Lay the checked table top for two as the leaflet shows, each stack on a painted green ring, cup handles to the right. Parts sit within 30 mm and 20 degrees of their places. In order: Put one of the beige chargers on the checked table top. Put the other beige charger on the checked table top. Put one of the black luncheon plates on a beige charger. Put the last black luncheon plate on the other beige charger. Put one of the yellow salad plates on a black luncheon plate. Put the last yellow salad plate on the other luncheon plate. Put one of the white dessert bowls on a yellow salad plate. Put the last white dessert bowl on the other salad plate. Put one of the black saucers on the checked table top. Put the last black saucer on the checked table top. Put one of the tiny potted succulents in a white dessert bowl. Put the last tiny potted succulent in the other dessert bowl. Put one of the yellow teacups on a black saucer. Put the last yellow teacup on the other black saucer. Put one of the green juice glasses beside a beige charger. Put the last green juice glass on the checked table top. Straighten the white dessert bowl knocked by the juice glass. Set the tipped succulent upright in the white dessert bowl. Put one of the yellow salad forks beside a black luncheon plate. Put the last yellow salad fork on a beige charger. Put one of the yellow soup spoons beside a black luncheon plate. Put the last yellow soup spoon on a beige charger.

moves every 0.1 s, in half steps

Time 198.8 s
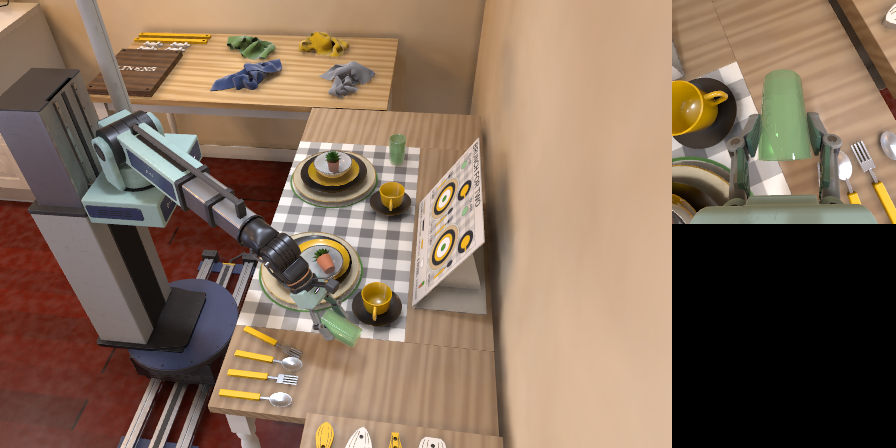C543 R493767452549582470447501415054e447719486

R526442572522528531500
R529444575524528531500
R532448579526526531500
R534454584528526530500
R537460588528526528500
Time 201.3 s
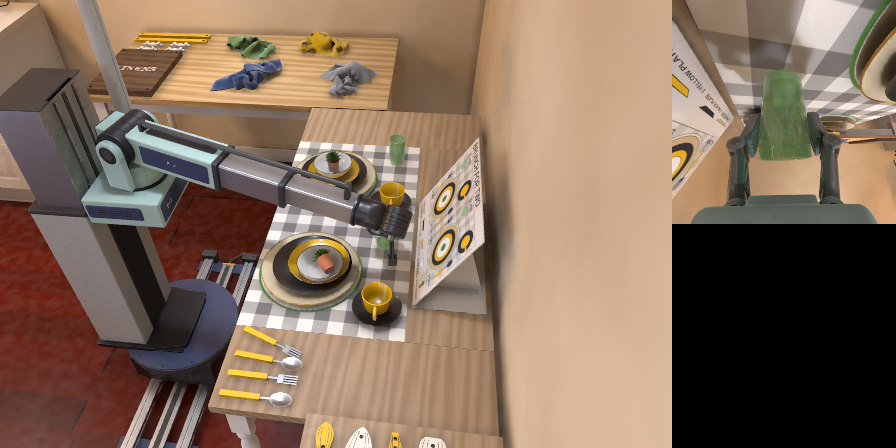C543 R528774537494574567400500491054e508730509

R500510500
R500504500
hold
hold
hold
hold
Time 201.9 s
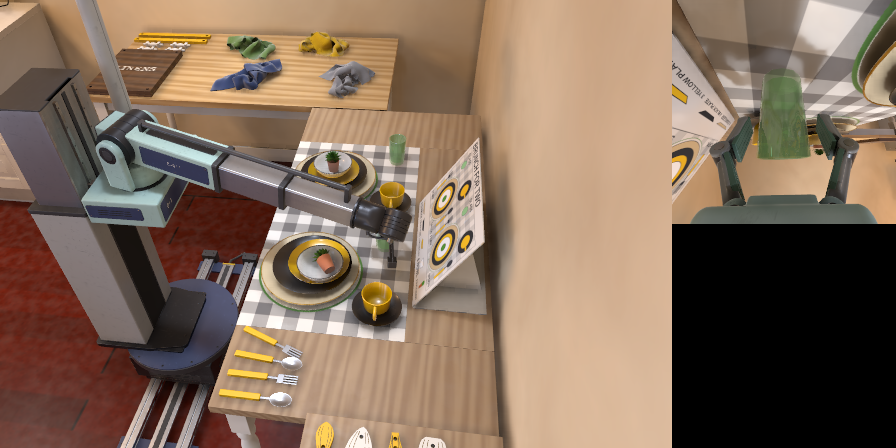C543 R528776538494574567400500492077e508731509

R501484489
R501468479498500499500
R500452467489500499500
R498446459479502499500
R489448455469504500500
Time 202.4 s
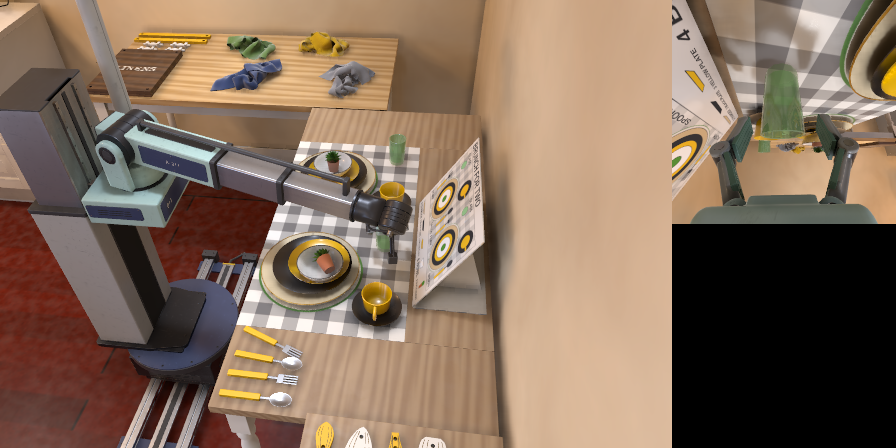C543 R528768532495579561400500492077e508723507

R476456453461506500500
R463470452454506499500
R453482454452506498500
R448496457452504498500
R445504460454504499460
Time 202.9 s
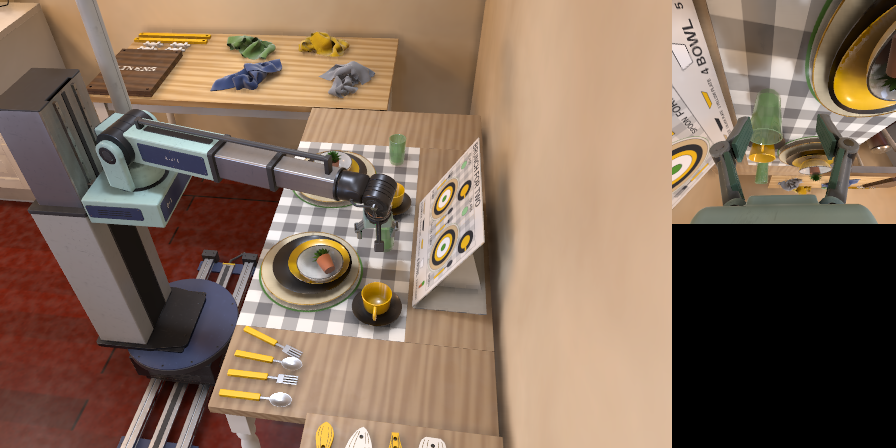C543 R519763522498594533400500497077e498710512

R442512467454506499460
R441518471454506499460
R443518479456506499460
R453516485463504499460
R468510489
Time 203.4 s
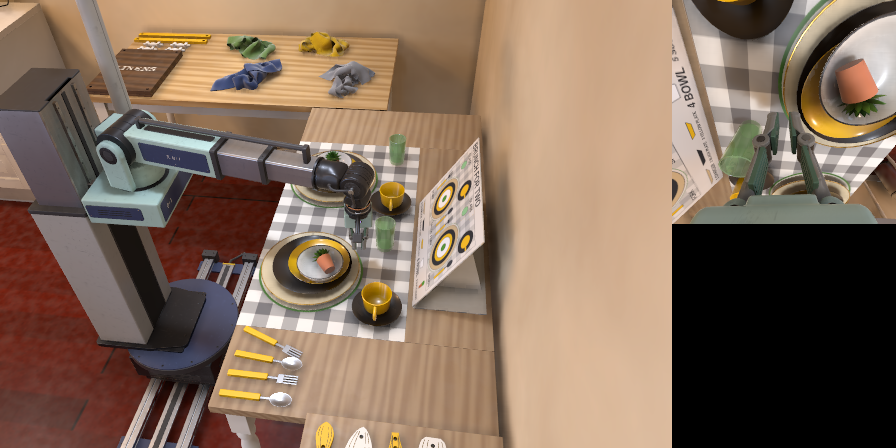C543 R508766517500600503400500501001e485710523

hold
R496502499496500499500
R500500500498500500500
hold
hold
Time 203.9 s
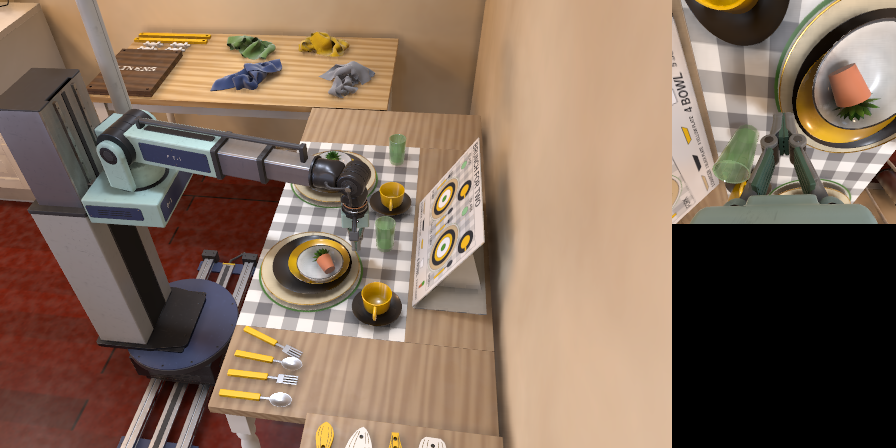C543 R507766516500600500400500501000e483710525

R500522500
R500542502
R500554502
R500552500
R500544500
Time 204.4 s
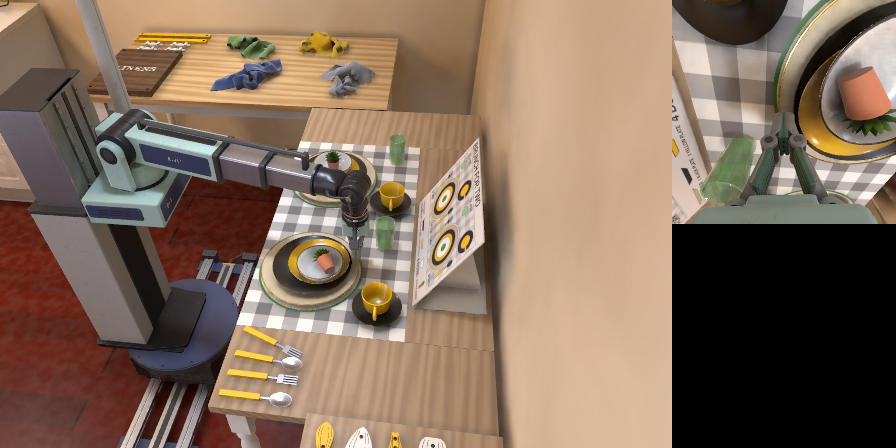C543 R507775516500600500400500501000e483717525

R498532500
R492520500
R482510501
R475502500
R471500501
